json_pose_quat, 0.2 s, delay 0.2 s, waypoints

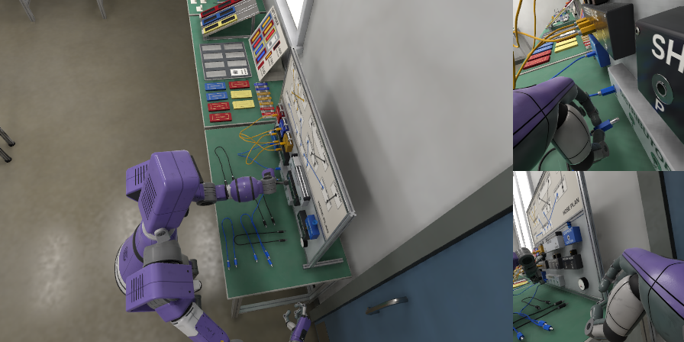R 476 -264 120, -10 86 -50, 80 37 47, 12, tips 18 28 106, 18 66 108, 6 43 74, -10 40 66. L 547 366 54, 32 4 -95, 4 -100 -3, 0, tips 18 -35 107, 20 -55 108, 7 -45 63, -10 -43 56. Base. Camera 167 -446 1576, 17 50 -85, 98 -19 8
{"right": {"position": [0.476, -0.264, 0.120], "rotation": [0.265, -0.369, -0.784, -0.423], "gripper": 0.012, "thumb": [0.018, 0.028, 0.106], "index": [0.018, 0.066, 0.108], "middle": [0.006, 0.043, 0.074], "ring": [-0.010, 0.040, 0.066]}, "left": {"position": [0.547, 0.366, 0.054], "rotation": [0.020, -0.986, -0.015, -0.164], "gripper": 0.000, "thumb": [0.018, -0.035, 0.107], "index": [0.020, -0.055, 0.108], "middle": [0.007, -0.045, 0.063], "ring": [-0.010, -0.043, 0.056]}, "base": [0.000, 0.000, 0.000]}

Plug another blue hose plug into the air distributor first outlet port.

{"right": {"position": [0.475, -0.264, 0.120], "middle": [0.006, 0.043, 0.073]}, "left": {"position": [0.552, 0.366, 0.052], "rotation": [0.020, -0.986, -0.015, -0.166], "thumb": [0.019, -0.046, 0.102], "index": [0.021, -0.044, 0.101], "middle": [0.007, -0.045, 0.064]}, "base": [0.000, 0.001, -0.001]}
